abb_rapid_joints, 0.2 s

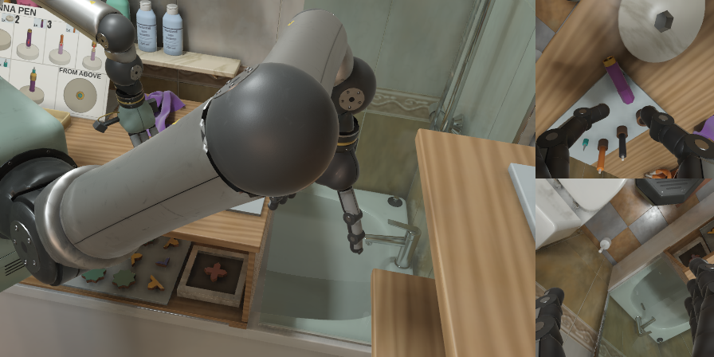R joints -6 133 20 120 -74 42 46, 407 -378 327, 0 0 -100, 0 100 0, 126, tips 0 -75 145, 23 74 147, 0 74 147, -23 74 147. L joints 113 38 -114 123 -72 1 68, 475 171 132, 16 1 -99, 25 97 5, 32, tips 0 26 145, 23 -103 129, 0 -24 146, -23 -103 129. Torso joints 780. Base. Camera -133 -687 863, 63 49 -61, 67 -74 10
T_ROB_R: MoveAbsJ [-5.8,133.1,19.7,119.5,-74.0,41.7,45.8], vmax, fine, tool0;
T_ROB_R: g_MoveTo 126.1;
T_ROB_R: Set_thumb [0.0,-75.3,145.1];
T_ROB_R: Set_index [23.0,73.6,146.7];
T_ROB_R: Set_middle [0.0,73.6,146.7];
T_ROB_R: Set_ring [-23.0,73.6,146.7];
T_ROB_L: MoveAbsJ [113.2,38.2,-114.1,123.3,-71.9,0.7,68.3], vmax, fine, tool0;
T_ROB_L: g_MoveTo 31.9;
T_ROB_L: Set_thumb [0.0,25.8,145.3];
T_ROB_L: Set_index [23.0,-102.6,129.1];
T_ROB_L: Set_middle [0.0,-23.7,146.5];
T_ROB_L: Set_ring [-23.0,-102.5,129.1];
Set_torso [780.1];
Set_base [0.0,0.0,0.0];

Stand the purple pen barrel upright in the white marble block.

T_ROB_L: MoveAbsJ [112.9,37.1,-114.0,123.3,-71.5,-0.7,78.5], vmax, fine, tool0;
T_ROB_L: g_MoveTo 32.2;
T_ROB_L: Set_thumb [0.0,26.0,145.2];
T_ROB_L: Set_middle [0.0,-23.1,146.1];
